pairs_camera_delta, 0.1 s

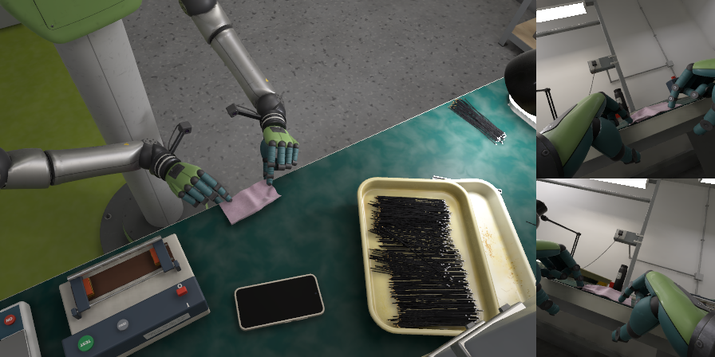R -98 47 894, 76 62 17, 26 -5 -97, 39, tips 8 -3 124, 22 57 126, 6 45 63, -10 43 56, -22 42 51. L 6 3 924, -7 100 -7, -27 5 96, 38, tips 10 3 124, 21 -58 126, 6 -43 74, -10 -40 66, -21 -39 59. Camera 783, 2 -53 -85

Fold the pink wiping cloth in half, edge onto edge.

R: position x=+0 y=-2 z=-3 rotation rx=+1.1 ry=-0.5 rz=+0.3 grip=-2 thumb thumb_x=+0 thumb_y=+0 thumb_z=+0 index index_x=+0 index_y=-3 index_z=-1 middle middle_x=+0 middle_y=+0 middle_z=+0 ring ring_x=+0 ring_y=-1 ring_z=+0 little little_x=+0 little_y=+0 little_z=+0 | L: position x=-1 y=-2 z=-3 rotation rx=+1.0 ry=-0.8 rz=+0.5 grip=-2 thumb thumb_x=+1 thumb_y=+0 thumb_z=+1 index index_x=-1 index_y=+3 index_z=-1 middle middle_x=+0 middle_y=+0 middle_z=+0 ring ring_x=+0 ring_y=+0 ring_z=+0 little little_x=+0 little_y=+0 little_z=+0
